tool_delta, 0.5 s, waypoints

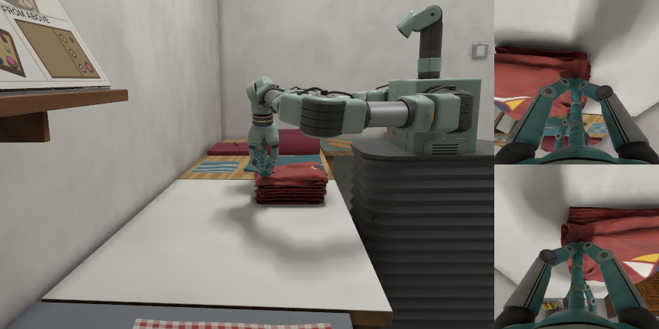R 51 267 1362, -2 98 -20, 82 -10 -56, 0, tips 0 -5 148, 6 4 148, -4 4 149. L 45 267 1234, 1 98 21, -86 12 -49, 0, tips 0 4 148, 4 -5 148, -6 -4 147. Base. Camera 368, 0 20 98, 100 2 0

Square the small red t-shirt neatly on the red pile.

R499499499500500500539t500526483i469482473m532480471 L499501498t500498497i495505496m505503497 B500500500
